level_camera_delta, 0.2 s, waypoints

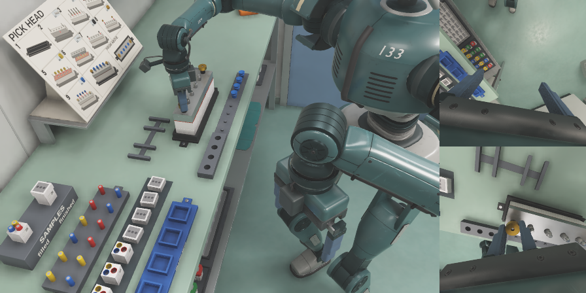R -145 704 889, 0 100 0, -25 1 97, 26. L 107 557 368, 0 100 0, 51 0 -86, 110. Base. Camera 822, -4 70 71, 100 6 0

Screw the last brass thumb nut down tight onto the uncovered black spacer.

R500500500500558500487 L500500500 B500500500
